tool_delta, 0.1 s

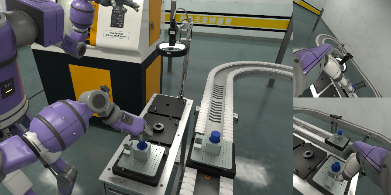R -39 501 561, 6 94 34, 98 0 -20, 59, tips 15 10 124, 24 84 126, 6 84 125, -10 40 67. L -92 135 987, 56 33 -76, -77 -11 -62, 96, tips 15 12 123, 23 -106 124, 6 -106 125, -10 -40 66. Camera 1396, 0 52 85, 100 0 0

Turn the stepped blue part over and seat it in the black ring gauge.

R505514528499500499491t500505500i500496500m500495500r500501500 L500500500t500500500i499500500m500500500r500500500
